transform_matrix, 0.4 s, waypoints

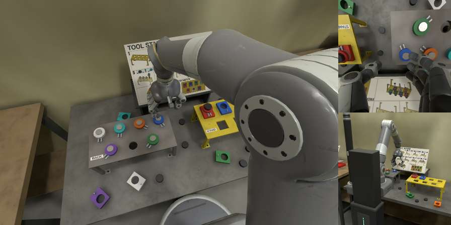R 614 55 256, 0 -1 -100, 10 100 -1, 67, tips 0 -46 176, 30 45 178, 0 44 178, -30 44 178. Base. Camera 222 151 839, 52 -14 -84, -27 -96 0
matrix: -0.995 0.095 -0.002 0.614 0.095 0.995 -0.009 0.055 0.001 -0.009 -1.000 0.256; gripper: 0.067; thumb: 0.000 -0.046 0.176; index: 0.030 0.045 0.178; middle: 0.000 0.044 0.178; ring: -0.030 0.044 0.178
base: 0.000 0.000 0.000

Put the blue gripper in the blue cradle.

matrix: -0.983 -0.182 -0.001 0.620 -0.182 0.983 -0.002 0.089 0.002 -0.001 -1.000 0.247; gripper: 0.068
